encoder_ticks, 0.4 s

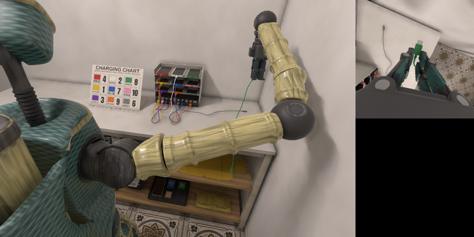R joints 154 72 51 84 98 115 -86, 604 -709 1087, 0 -10 -99, -100 -4 0, 15. Torso joints 406. Base. Camera -329 -453 1392, 84 11 -54, 15 -99 3
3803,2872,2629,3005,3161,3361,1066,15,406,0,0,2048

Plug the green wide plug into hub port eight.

3871,2772,2536,2881,3213,3361,986,5,406,0,0,2048
